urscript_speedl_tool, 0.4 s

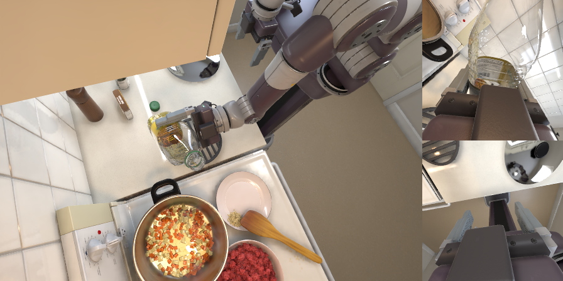R 190 482 475, 0 100 0, -38 0 93, 94. L -30 492 174, -92 13 -37, -36 -67 65, 80. Camera 706, 15 93 33, 99 -16 0

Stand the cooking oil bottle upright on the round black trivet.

speedl(in_tool([0.000, 0.000, 0.000, 0.00, 0.00, 0.00]), a=5) # right
rq_move(0) # right
speedl(in_tool([-0.042, 0.023, -0.075, -0.11, -0.14, 0.66]), a=5) # left
rq_move(63) # left
